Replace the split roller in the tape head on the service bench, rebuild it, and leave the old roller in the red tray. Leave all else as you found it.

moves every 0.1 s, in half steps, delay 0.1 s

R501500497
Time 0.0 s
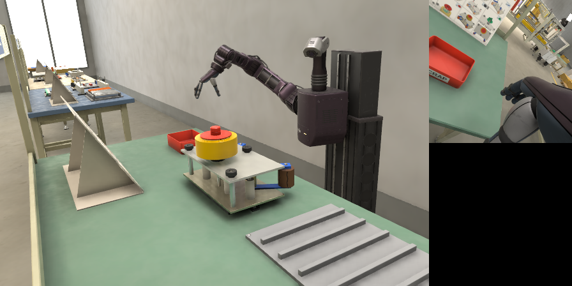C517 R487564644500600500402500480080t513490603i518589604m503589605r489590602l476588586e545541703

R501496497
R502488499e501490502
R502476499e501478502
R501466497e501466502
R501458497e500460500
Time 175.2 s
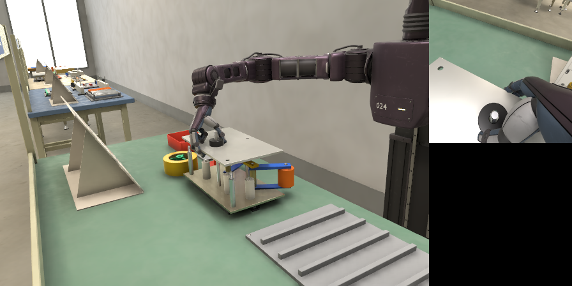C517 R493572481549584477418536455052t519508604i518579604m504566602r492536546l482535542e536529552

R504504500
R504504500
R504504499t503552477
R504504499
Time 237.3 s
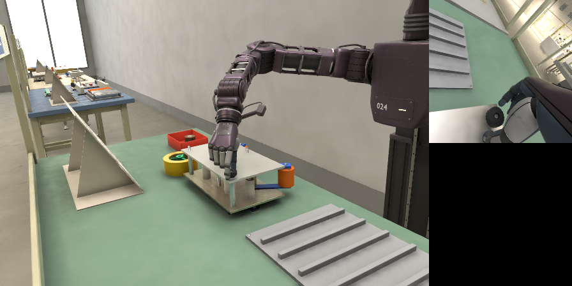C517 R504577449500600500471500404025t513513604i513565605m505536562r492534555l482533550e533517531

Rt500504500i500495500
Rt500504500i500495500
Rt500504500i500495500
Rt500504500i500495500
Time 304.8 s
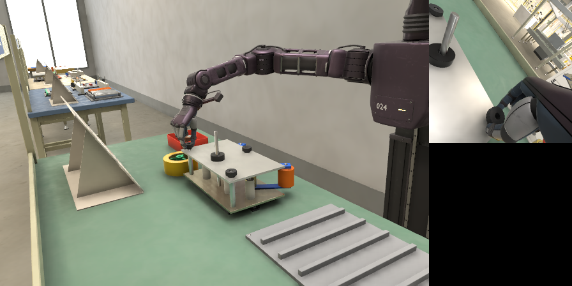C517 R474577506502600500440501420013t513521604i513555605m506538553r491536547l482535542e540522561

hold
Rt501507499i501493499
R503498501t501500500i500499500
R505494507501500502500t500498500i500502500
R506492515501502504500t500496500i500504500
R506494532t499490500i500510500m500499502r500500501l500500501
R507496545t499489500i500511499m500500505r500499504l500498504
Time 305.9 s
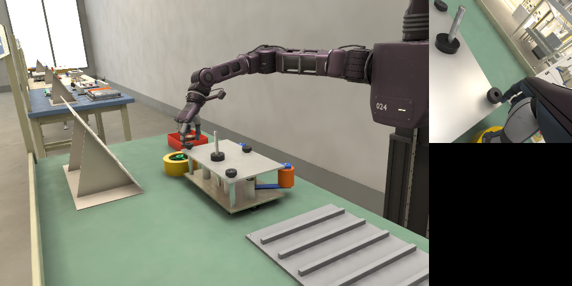C517 R476576516500600500439500421035t512509605i512575605m506537559r491534552l482533547e545522571

R536498477i502495501r500500502
R532498460i504494501l500500501
R514498452i503500501r500500501l500500501
R489500459i502505500
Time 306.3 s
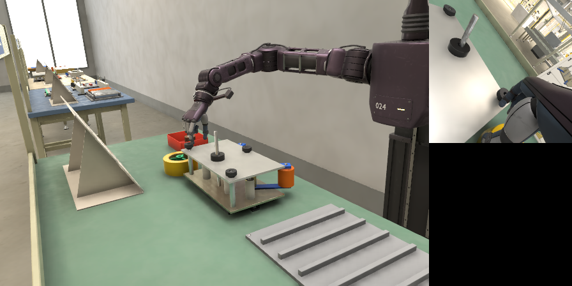C517 R482576513500600500439500421029t513508605i513565605m506536562r491534555l482533549e546521571

R469502480i501507500
R461502500i500506500
R467500519i500506500
R479500534i498502500
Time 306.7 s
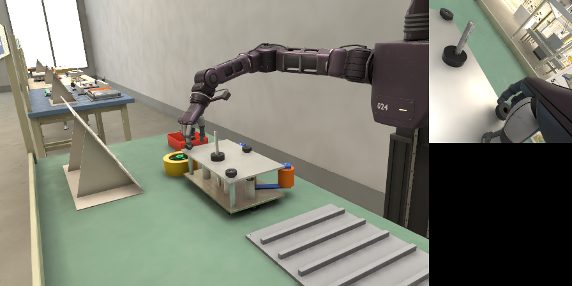C517 R477576509501600500440501420033t513509605i516573605m506536562r491534555l482533550e543522566

R497500537i498498500
R517498532i498494501
R532498516i498493501
R540498499i499491501e519492527
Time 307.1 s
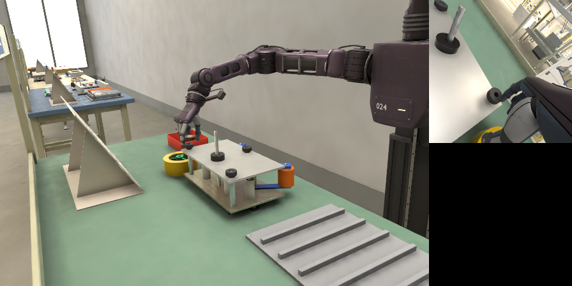C517 R476576515500600500439500420036t513508605i513577605m506536562r491534555l482533550e544522569

R539498479i501491500e512490515
R531498462i502494500e499490496
R508498458i502500500e489498483
R486500463i501503500e483498472
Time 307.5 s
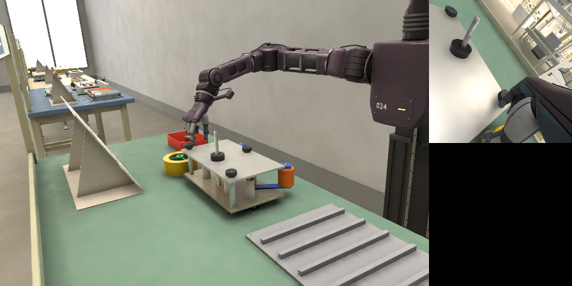C517 R482576512500600500439500421029t513509605i512564605m506536562r491534555l482533550e546521571

R471502481i500506500
R463502499i499511501
R462502519i498514501
R465502537i495516501
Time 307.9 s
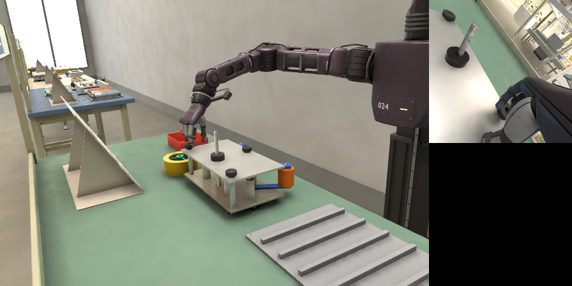C517 R479575508501600500441501420028t513509605i517564605m506536562r491534555l482533550e543521566

R484504543i494505499
R512500536i497498500
R534494515i499496500
R541496495i501495500
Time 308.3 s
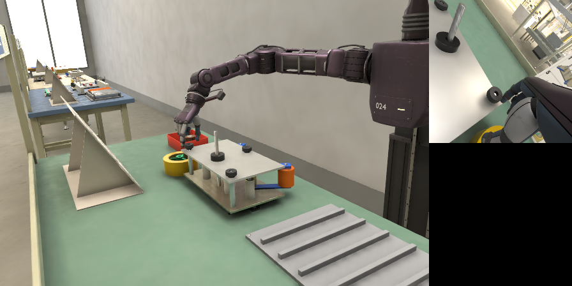C517 R476576516500600500439500420035t513508605i511576605m506536562r491534555l482533550e545522571

R534498478i502494500
R528500461i503496500
R507500457
R487502462i502505501
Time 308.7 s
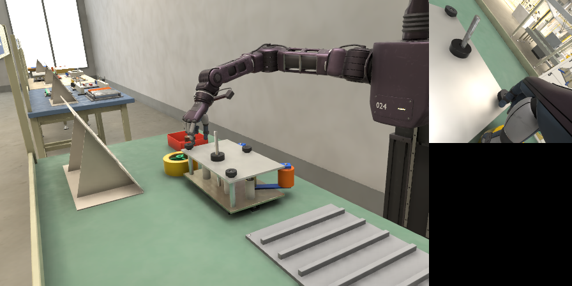C517 R482576512500600500439500421029t513508605i513564605m506536562r491534555l482533550e546521571

R471502479i501508501
R461502500i499511501
R463502521i499510500e492498484
R474502533i498505499e499498498
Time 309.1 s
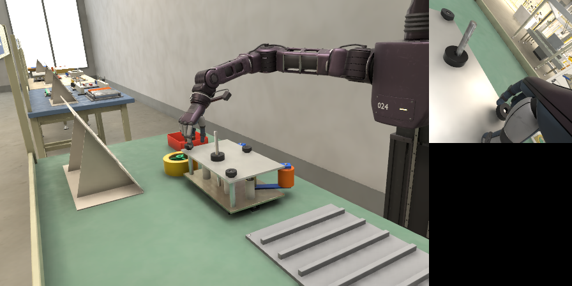C517 R477576509501600500440501420033t513509605i516573606m506536562r491534555l482533550e543522566

R497500536i498499500
R516498530i498496500
R532496516i497494500
R540496497i499492500
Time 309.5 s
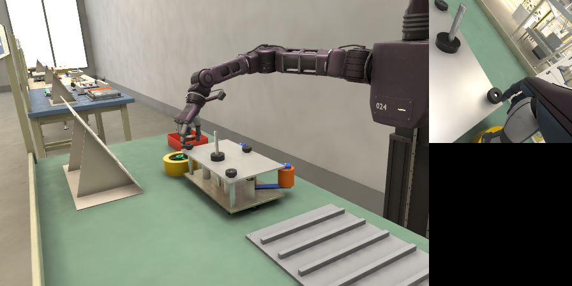C517 R476577516500600500439501421036t513508605i512578605m506536562r491534555l482533550e545522570

R537498479i501491501
R532498462i502493501
R511498455
R487500462i501504500
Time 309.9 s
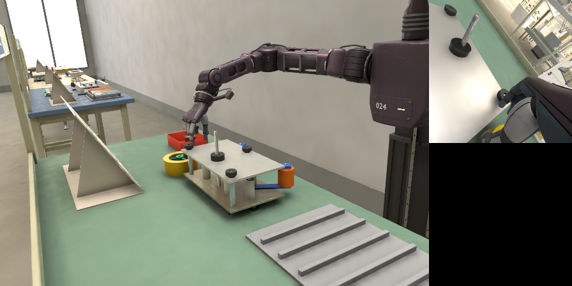C517 R482576512500600500439500421029t513508605i512563605m506536562r491534555l482533550e546521571

R471502479i501508500
R462502495i500512500
R467502504i498515500
Ri497512500
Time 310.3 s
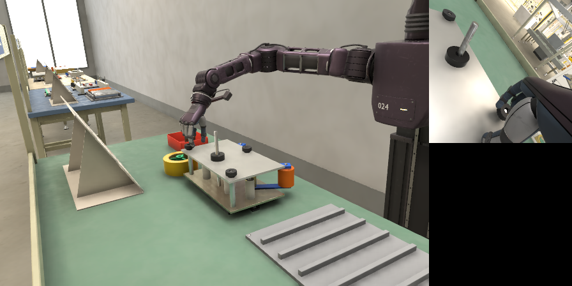C517 R478576508501600500440501420031t513509605i516568605m506536562r491534555l482533550e543522566

hold
Ri497501500
Ri499496500
Ri500495500
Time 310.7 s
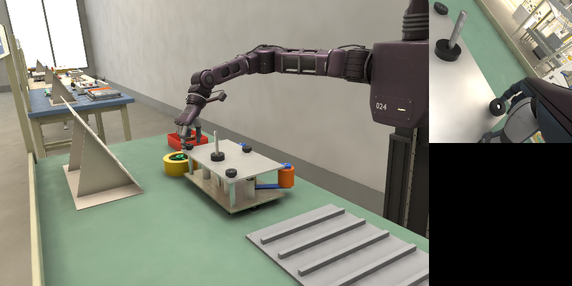C517 R476576509500600500439501420034t513509605i512575605m506536562r491534555l482533550e542522566

Ri501495500
R501500497i501495501
hold
Ri500495500
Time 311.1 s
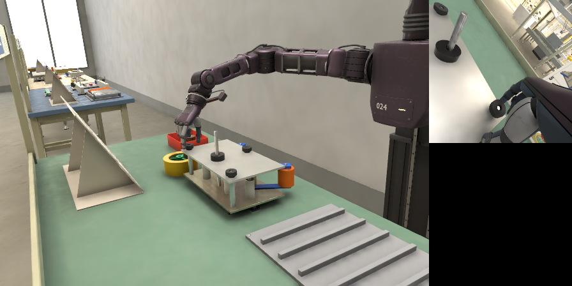C517 R476576509500600500439501420033t513508605i513572605m506536562r491534555l482533550e542522565

hold
Ri500495500
hold
R503498503
R503500507i501495500
R501500513
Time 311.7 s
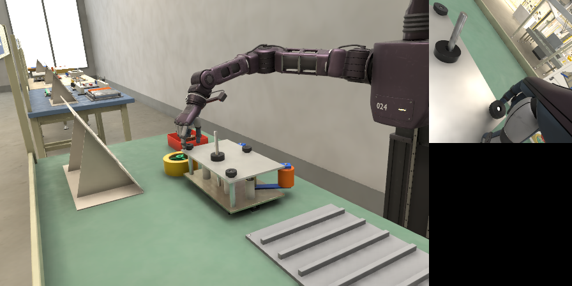C517 R476577509500600500440500420033t513509605i512572605m506536562r491534555l482533550e542522566

R497500520i501494500
R499500530i500492500
R506500536
R525500531i500490500
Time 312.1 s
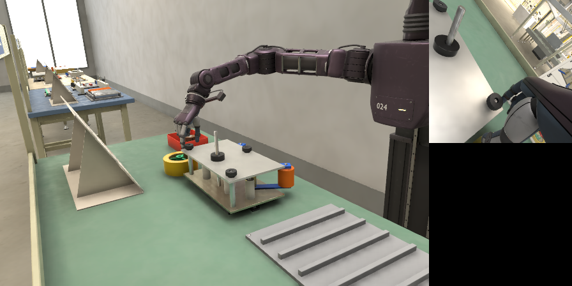C517 R475577514500600500439501420033t513509605i512572605m506536562r491534555l482533550e544523568

R548498518i501491500
R555496492i501497500e520494531
R541498456i500503500e503488503
R507498441i500505500e483488472
